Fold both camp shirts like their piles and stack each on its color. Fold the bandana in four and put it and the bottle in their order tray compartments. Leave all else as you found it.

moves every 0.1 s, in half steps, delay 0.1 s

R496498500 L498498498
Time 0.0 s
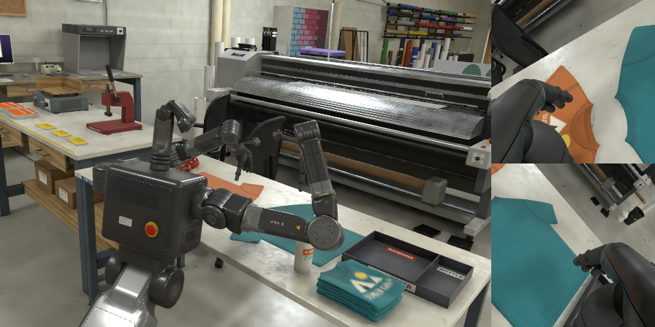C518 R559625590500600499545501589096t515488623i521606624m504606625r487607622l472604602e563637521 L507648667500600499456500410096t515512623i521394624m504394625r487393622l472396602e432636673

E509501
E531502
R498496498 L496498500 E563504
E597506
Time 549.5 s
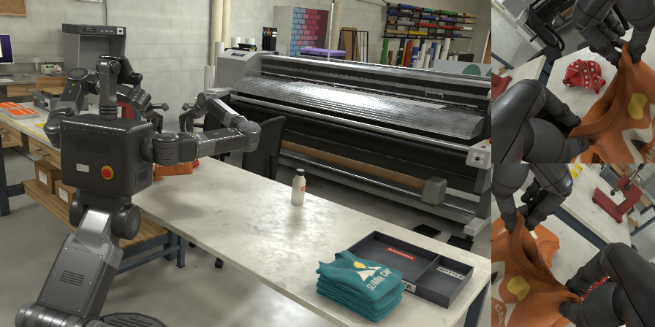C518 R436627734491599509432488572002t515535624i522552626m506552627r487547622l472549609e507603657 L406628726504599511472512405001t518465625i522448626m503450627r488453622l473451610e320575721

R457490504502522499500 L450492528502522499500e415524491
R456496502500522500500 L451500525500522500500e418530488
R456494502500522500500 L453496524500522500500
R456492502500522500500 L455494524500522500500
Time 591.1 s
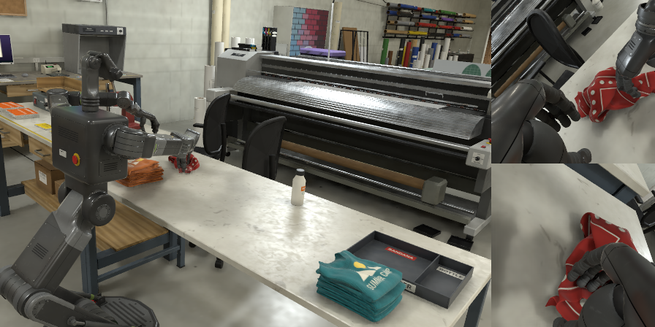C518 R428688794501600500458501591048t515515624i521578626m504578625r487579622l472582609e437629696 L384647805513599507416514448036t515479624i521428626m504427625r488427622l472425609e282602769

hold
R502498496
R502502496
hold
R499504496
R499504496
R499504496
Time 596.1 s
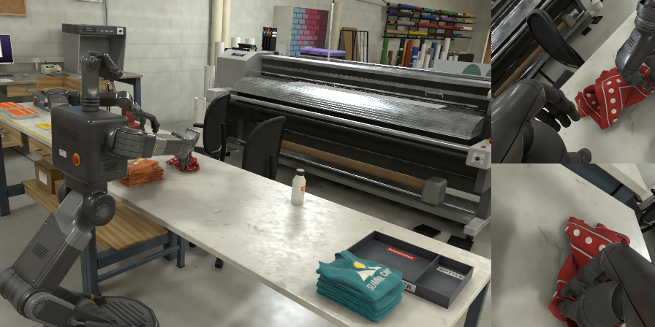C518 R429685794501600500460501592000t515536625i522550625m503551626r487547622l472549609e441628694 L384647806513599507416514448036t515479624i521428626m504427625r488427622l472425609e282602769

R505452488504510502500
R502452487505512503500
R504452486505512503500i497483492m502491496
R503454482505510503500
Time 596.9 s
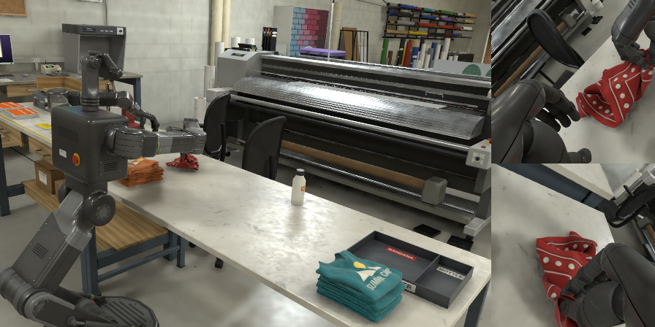C518 R430667789499600507473493596000t514536625i521551626m503551626r487547622l472549609e456620685 L385647805513599507416514448036t515479624i521428626m504427625r488427622l472425609e282602769

R501468486504508502500
R498478489
R501488492501502502500
hold
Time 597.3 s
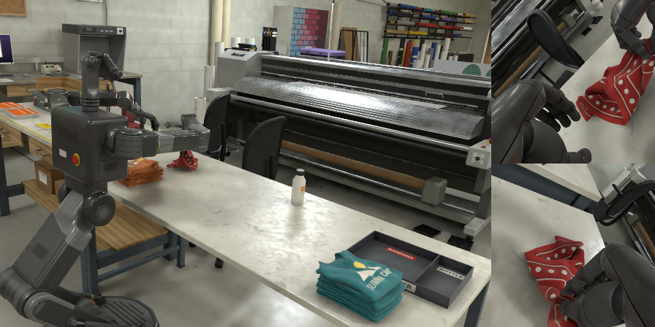C518 R430662787498600509478491597000t514536625i521551626m503551626r487547622l472549609e458618683 L384647805513599507416514448036t515479624i521428626m504427625r488427622l472425609e282602769

R500498497
hold
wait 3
R500484497503502500500
R503470497506506500500
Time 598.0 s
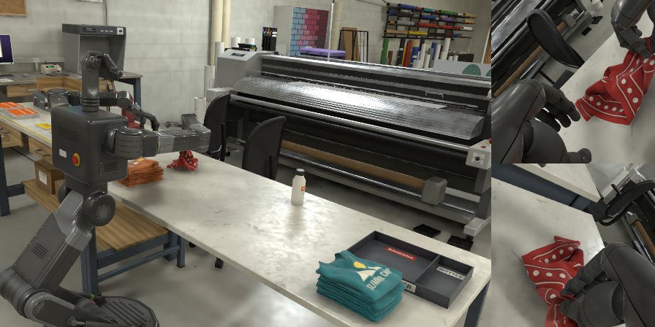C518 R430662787498600509478491597000t514536625i521551626m503551626r487547622l472549609e459618683 L384647805513599507416514448036t515479624i521428626m504427625r488427622l472425609e282602769

R506446498508510501500
R506432498511514501500
R509420495513516499500
R510418494514518501500e515458484
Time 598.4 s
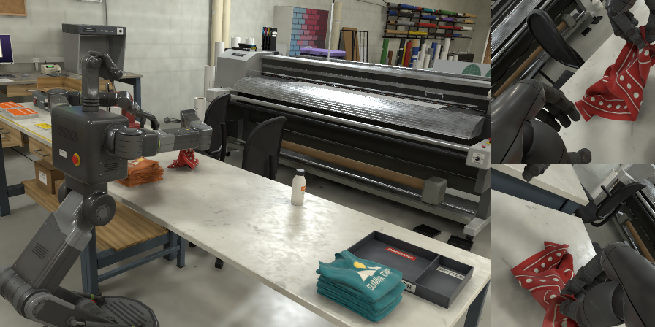C518 R431652787498599515485485598000t514536625i521551626m503551626r487547622l472549609e461613681 L385647805513599507416514448036t515479624i521428626m504427625r488427622l472425609e282602769

R513414494514518501500
R513412494514518501500
R513416494514518501500
R515416492516518500500
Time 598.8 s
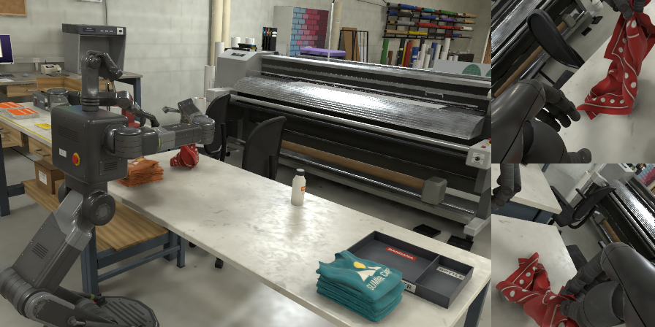C518 R433636787500597524497476597000t514536625i521551626m503551626r487547622l472549609e464605678 L384647805513599507416514448036t515479624i521428626m504427625r488427622l472425609e282602769

R516416491516518500500
R518414490517518498500e507460486
R521410490517518498500
R524410487516520497500
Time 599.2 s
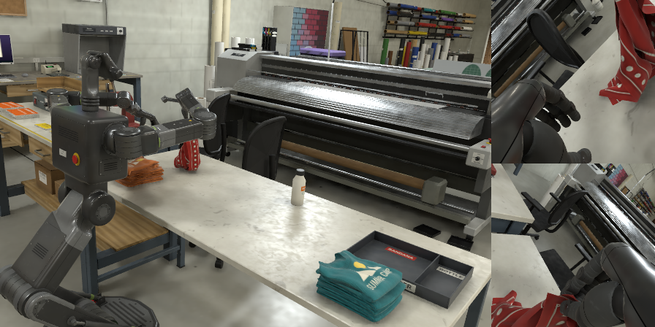C518 R437620786504594534508466594000t514537625i521551626m503551626r487547622l472549609e466598675 L384647805513599507416514448036t515479624i521428626m504427625r488427622l472425609e282602769

R525412486516520497500
R529416485516520497500
R532422482516518497500
R533428480516518497500e504468483
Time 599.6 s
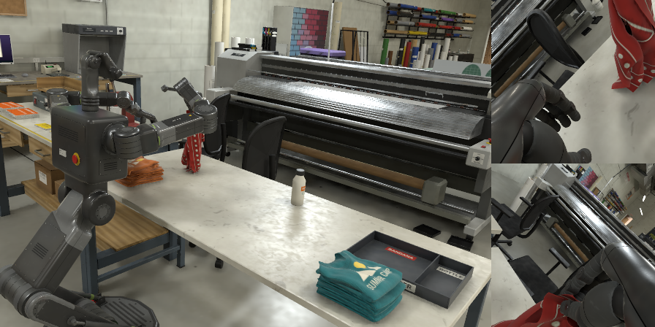C518 R442603784511590543520456588000t514537625i521551626m503551626r487547622l472549609e466592672 L384647805513599507416514448036t515479624i521428626m504427625r488427622l472425609e282602769

R534436475514518495500 Le500498500
R537444473513520497500
R542448469510518496500
R548456464509516498500
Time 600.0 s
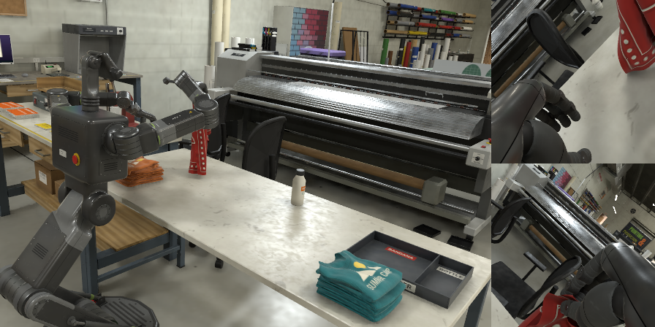C518 R449591780518585549529447580000t514537625i521551626m503551626r487547622l472549609e468587668 L384647805513599507416515448036t515479624i521428626m504427625r488427622l472425609e282601769

R558458457507516496500
R563460450507516496500
R565466446507516496500
R559472446507514496500
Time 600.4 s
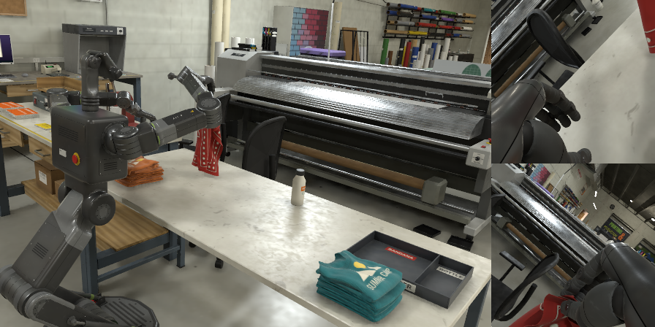C518 R461584773526582551536443574000t513537625i521551626m503551626r487547622l472549609e472586660 L385647805513599507416514448036t515479624i521428626m504427625r488427622l472425609e282602769

R549480452506512498500
R534486465503508497500
R518494481502504499500
hold
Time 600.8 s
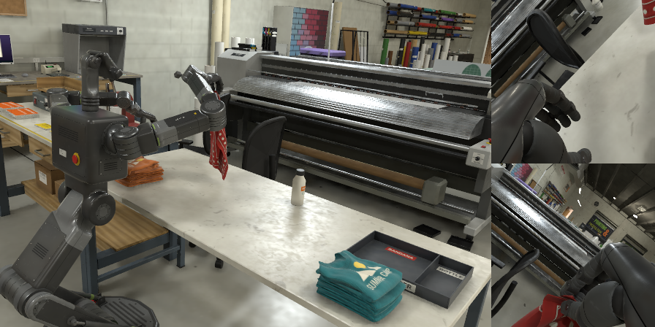C518 R469581765530580552540440569000t513537625i521551626m503552626r487547622l472549609e475586655 L385647805513599507416514448036t515479624i521428626m504427625r488427622l472425609e282602769

hold
hold
hold
hold
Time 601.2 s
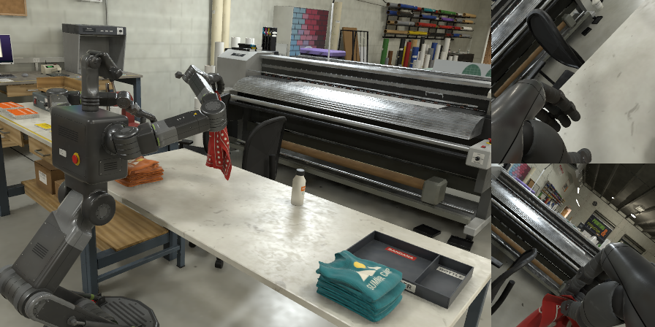C518 R470581765531580552540440569000t513537625i521551626m503552626r487547622l472549609e475587655 L384647806513599507416514448036t515479624i521428626m504427625r488427622l472425609e282602769

hold
R500498494
hold
hold
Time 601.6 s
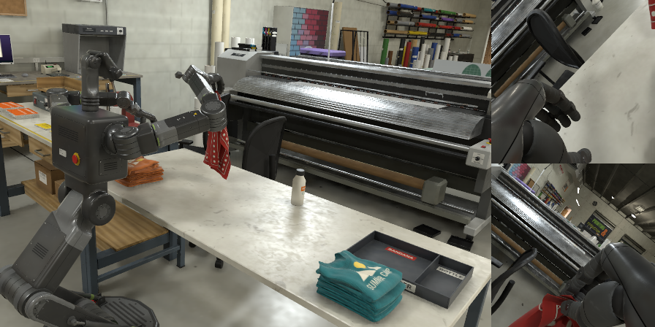C518 R470581765531580552540440569000t513537625i521551626m503552626r487547622l472549609e475587654 L384647805513599507416514448036t515479624i521428626m504427625r488427622l472425609e282602769

hold
hold
hold
hold
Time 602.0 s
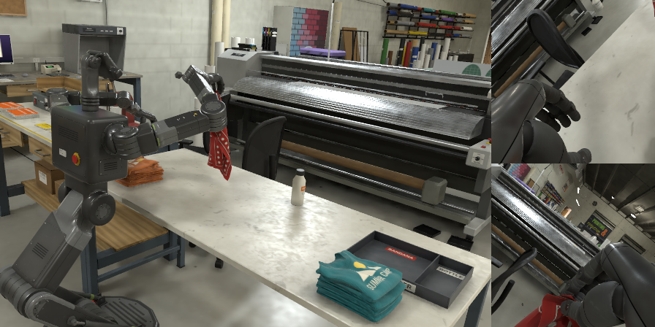C518 R470581765531580552540440569000t513537625i521551626m503552626r487547622l472549609e475587654 L384647805513599507416514448036t515479624i521428626m504427625r488427622l472425609e282602769

hold
hold
hold
hold
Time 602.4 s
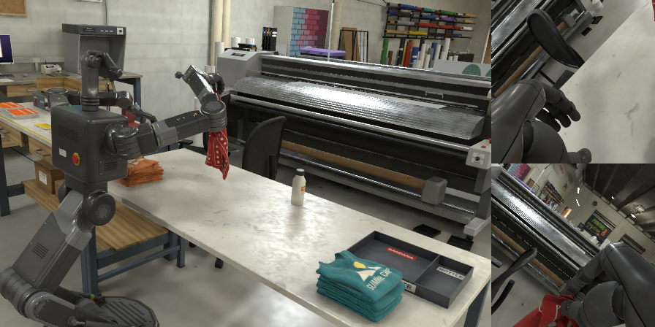C518 R470581765531580552540440569000t513537625i521551626m503552626r487547622l472549609e475587654 L384647805513599507416514448036t515479624i521428626m504427625r488427622l472425609e282602769

hold
hold
hold
hold
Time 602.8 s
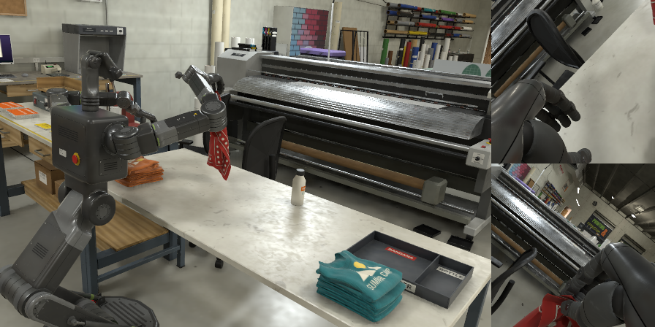C518 R470581765531580552540440569000t513537625i521551626m503552626r487547622l472549609e475587654 L384647805513599507416514448036t515479624i521428626m504427625r488427622l472425609e282602769

hold
hold
hold
hold
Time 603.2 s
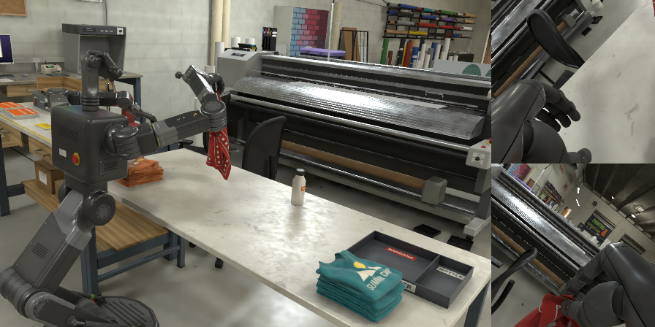C518 R470581765531580552540440569000t513537625i521551626m503552626r487547622l472549609e475587654 L384647805513599507416514448036t515479624i521428626m504427625r488427622l472425609e282602769

hold
hold
hold
hold
hold
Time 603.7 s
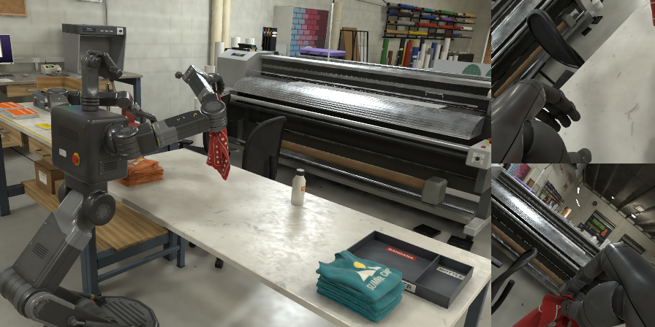C518 R470581765531580552540440569000t513537625i521551626m503552626r487547622l472549609e475587654 L384647805513599507416514448036t515479624i521428626m504427625r488427622l472425609e282602769

hold
hold
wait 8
L506498489500504497500
L515498481502508496500
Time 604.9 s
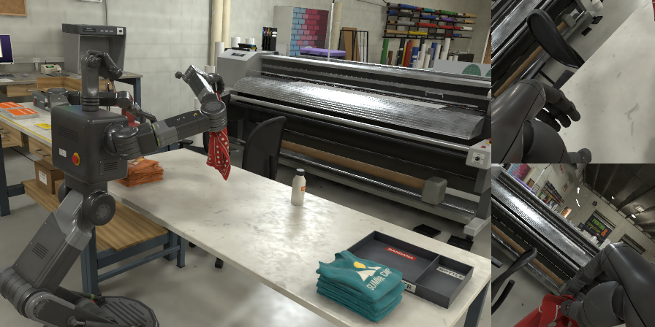C518 R470581765531580552540440569000t513537625i521551626m503552626r487547622l472549609e475587654 L385647805513599507416514448036t515479624i521428626m504427625r488427622l472425609e282602769

L526500469502514493500
L535500461503520492500
L543502455505524490500
L546502452505526490500
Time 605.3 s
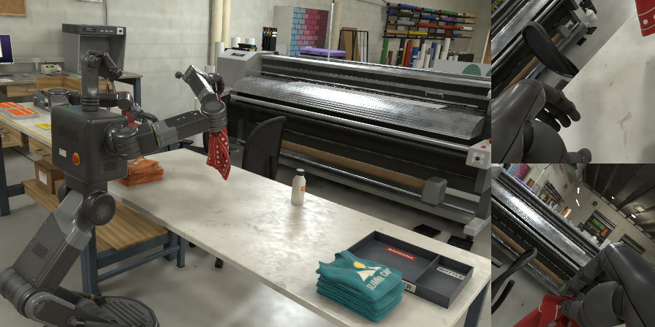C518 R470581765531580552540440569000t513537625i521551626m503552626r487547622l472549609e475587654 L390647800518598507411519458036t515479624i521428626m504427625r488427622l472425609e283602770

L549504452504526489500
L549502452504526489500e522500510
L547504454504524489500e526498512
Re499494498 L547504454504524489500
